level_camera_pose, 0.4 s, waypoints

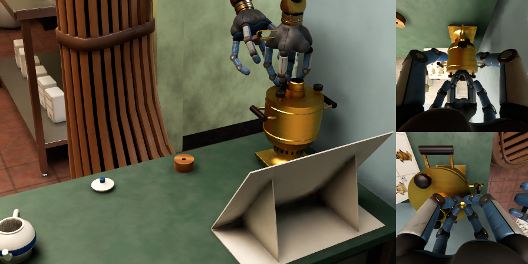R 274 651 1497, 0 100 0, 36 0 93, 14, tips 0 -16 178, 17 0 178, 0 18 178, -16 0 178. L 220 640 1620, 30 68 -67, 45 53 72, 95, tips 0 57 179, 57 0 178, 0 -57 179, -57 0 179. Base. Camera 908, 1 48 88, 100 -3 0
R569663624500600500536500593014t500500500i500500500m500500500r500500500 L555660655530568433545553572095t500500500i500500500m500500500r500500500 B500500500

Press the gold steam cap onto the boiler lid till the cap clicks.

R569665624500600500536500593000t500523485i466500476m499466476r533500476 Lm500499500
